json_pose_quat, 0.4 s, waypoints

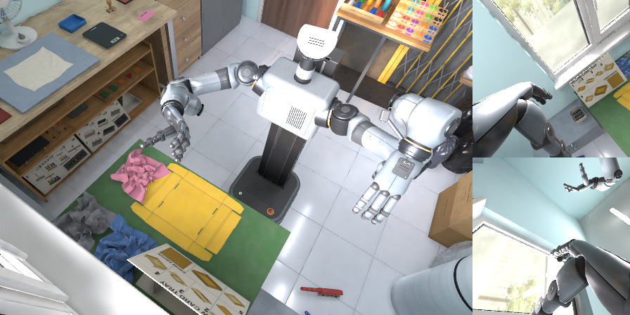R 676 -163 621, 100 4 7, -6 94 33, 96, tips 17 -13 122, 29 106 123, 6 107 125, -18 107 121. L 495 349 646, 0 0 -100, -100 0 0, 96, tips 17 13 122, 29 -106 123, 6 -107 125, -18 -107 121. Base. Camera 959 192 1274, -49 -23 -84, -53 84 8
{"right": {"position": [0.676, -0.163, 0.621], "rotation": [0.719, 0.103, 0.673, 0.138], "gripper": 0.096, "thumb": [0.017, -0.013, 0.122], "index": [0.029, 0.106, 0.123], "middle": [0.006, 0.107, 0.125], "ring": [-0.018, 0.107, 0.121]}, "left": {"position": [0.495, 0.349, 0.646], "rotation": [0.000, 0.707, -0.707, 0.000], "gripper": 0.096, "thumb": [0.017, 0.013, 0.122], "index": [0.029, -0.106, 0.123], "middle": [0.006, -0.107, 0.125], "ring": [-0.018, -0.107, 0.121]}, "base": [0.000, 0.000, 0.000]}

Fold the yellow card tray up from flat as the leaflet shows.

{"right": {"position": [0.647, -0.135, 0.359], "rotation": [0.344, 0.143, 0.917, 0.144]}, "left": {"position": [0.496, 0.349, 0.646]}}
